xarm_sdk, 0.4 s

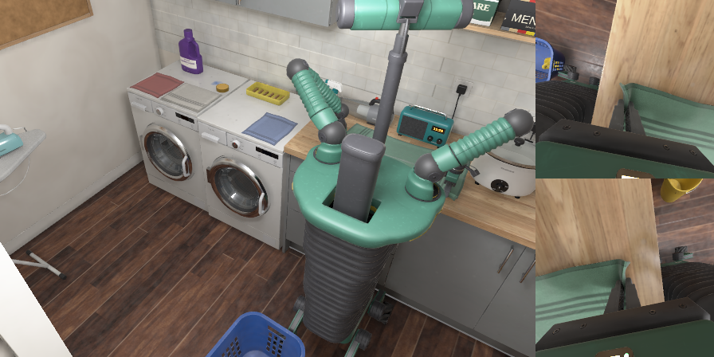R 362 -266 925, 3 0 -100, -100 -4 -3, 7. L 343 277 925, 3 0 -100, 100 4 3, 7. Base. Camera -1240 -322 2205, 64 40 -66, 54 -84 1
right.set_servo_cartesian([361.6, -265.8, 925.1, -178.0, -0.1, -87.8])
right.set_gripper_position(52)
left.set_servo_cartesian([342.6, 277.4, 925.1, 178.1, -0.1, 92.0])
left.set_gripper_position(52)
base.move(0.0, 0.0, 0.0)

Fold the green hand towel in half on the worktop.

right.set_servo_cartesian([364.6, -266.1, 924.0, -178.2, 0.0, -87.8])
right.set_gripper_position(42)
left.set_servo_cartesian([345.7, 278.1, 924.0, 178.3, -0.1, 92.0])
left.set_gripper_position(44)
base.move(0.1, -0.1, 0.0)
